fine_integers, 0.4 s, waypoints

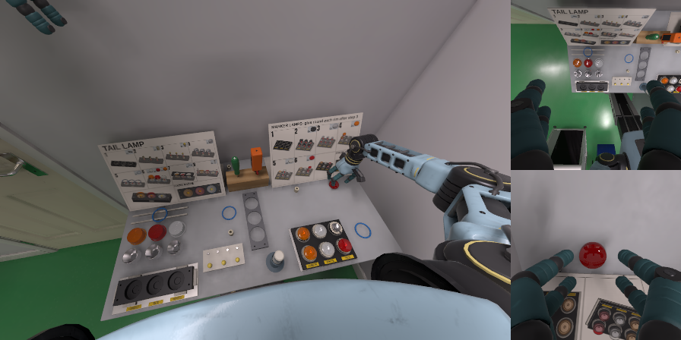R 473 -463 62, -1 1 -100, -6 100 1, 50, tips 19 -33 131, 19 33 131, -19 33 131, -19 -33 131. L 491 284 646, 0 0 -100, 0 -100 0, 112, tips 19 66 131, 19 -66 131, -19 -66 131, -19 66 131. Base. Head -10 54. Camera 127 -15 716, 58 -11 -81, -18 -98 0
47284,-46251,6159,982,-31301,-229,4969,1908,-3285,13093,1857,3304,13093,-1857,3293,13101,-1857,-3308,13100,49077,28388,64626,-31405,3,26,11170,1856,6609,13105,1857,-6613,13102,-1857,-6611,13102,-1857,6612,13102,0,0,0,-1827,9419

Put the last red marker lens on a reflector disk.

47652,-46500,4653,138,-31407,73,5001,1908,-3278,13095,1857,3329,13095,-1857,3350,13096,-1857,-3335,13102,48965,28414,64668,-31409,-1,19,11170,1856,6609,13105,1857,-6613,13102,-1857,-6611,13102,-1857,6612,13102,-8,-6,-3,-1822,9410
